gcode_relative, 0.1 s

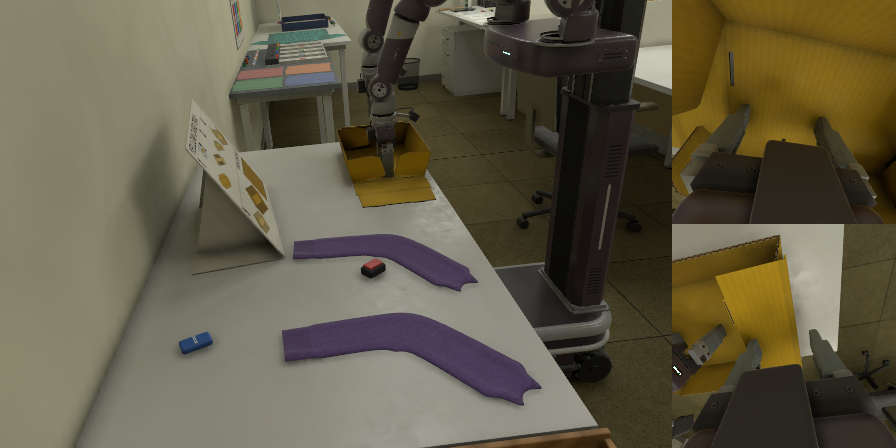R 469 -147 107, 0 0 -100, 0 -100 0, 70. L 469 44 15, 0 0 -100, 0 -100 0, 94. Base. Camera 673 1447 556, -3 -89 -45, -99 8 -8

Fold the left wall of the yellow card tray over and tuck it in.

T1 G91 G1 X0.0 Y0.0 Z0.0 A0.0 B0.0 C0.0 S69.8
T2 G91 G1 X0.0 Y0.0 Z0.0 A0.0 B0.0 C0.0 S94.0
